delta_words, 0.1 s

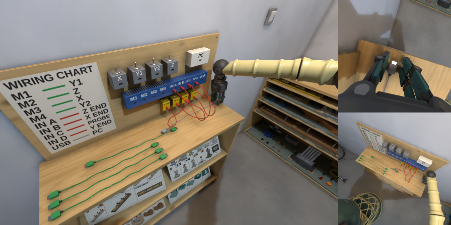R 313 562 801, 14 99 10, 56 0 -83, 36. Camera 1387, 0 64 77, 100 -1 0

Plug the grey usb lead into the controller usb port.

R left 2 down 3
